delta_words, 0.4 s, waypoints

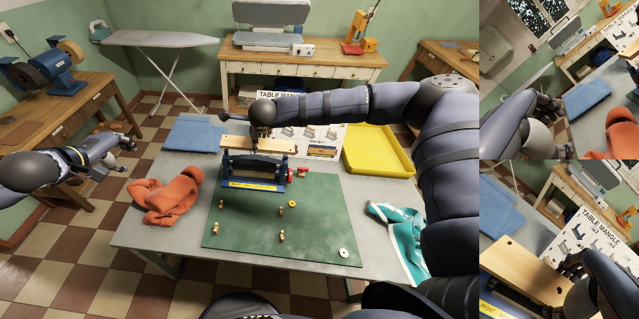R 57 469 487, 1 100 0, 13 0 99, 52, tips 15 13 125, 21 80 125, 4 80 126, -12 80 122, -28 76 109. L -318 406 357, 5 94 34, -15 35 -93, 44, tips 15 -17 125, 21 -77 126, 4 -76 125, -12 -77 122, -27 -79 109. Base. Camera 708, 0 76 65, 100 0 0

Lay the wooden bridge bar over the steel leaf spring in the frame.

R left 1 down 14 away 2 ccw 1 close 15t500526495i499485498m500491499r500496500l500500500 L right 0t500500500i500500500m500500500r500499500l500500500 B500500500
